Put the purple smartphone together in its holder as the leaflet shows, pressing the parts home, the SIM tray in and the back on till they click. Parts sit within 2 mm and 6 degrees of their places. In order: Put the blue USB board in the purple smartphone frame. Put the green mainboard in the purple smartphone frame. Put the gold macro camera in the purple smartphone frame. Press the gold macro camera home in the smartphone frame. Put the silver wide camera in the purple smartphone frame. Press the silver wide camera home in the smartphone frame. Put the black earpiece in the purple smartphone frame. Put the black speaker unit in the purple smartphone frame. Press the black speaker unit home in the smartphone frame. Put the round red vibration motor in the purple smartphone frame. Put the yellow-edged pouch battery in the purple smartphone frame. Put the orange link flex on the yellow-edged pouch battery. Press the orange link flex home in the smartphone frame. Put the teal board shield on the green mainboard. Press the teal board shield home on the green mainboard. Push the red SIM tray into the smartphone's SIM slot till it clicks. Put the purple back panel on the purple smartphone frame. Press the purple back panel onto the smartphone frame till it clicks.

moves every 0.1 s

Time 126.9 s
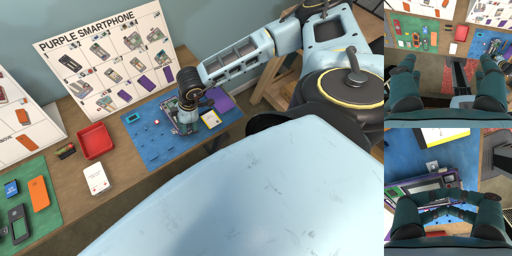C564 R494646326489599496535500406000t519494609i519506609m481506609r481494609e568558339 L393535294500600500576500565112t519566631i519434631m481434631r481566631e397514225 E460564

R524493511501469498500t500474508i500524508m500526508r500476508e518488494
R524494511501464498500t500476506i500526507m500526507r500474506e516489494
R520495509501461498500t500484503r500482503e512490496
R515498506502460498500m500509501
R510499504503459498500
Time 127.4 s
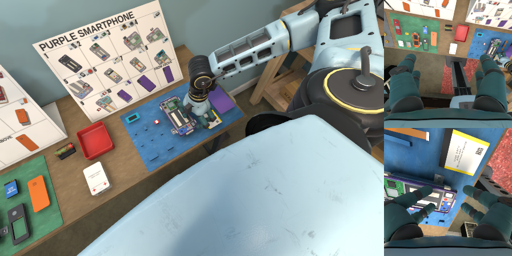C564 R503644331494600493575500433049t519467617i519532617m481532617r481468617e574554337 L393535294500600500576500565112t519566631i519434631m481434631r481566631e397514225 E460564

R508500502503459498500i500501500
R507500502503459499500
R508501502502460499500
R509502503502460500500
R515504506503460500500
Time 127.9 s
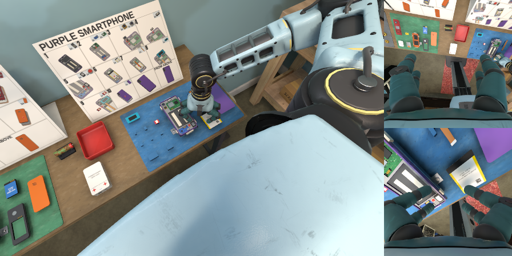C564 R507644332500600495600500491052t519466617i519534617m481534617r481466617e575553337 L393535294500600500576500565112t519566631i519434631m481434631r481566631e397514225 E460564

R521507509503461500500
R524509510503465500500
R522510509502471501500
R517509507501478501500
R513508504501485500500
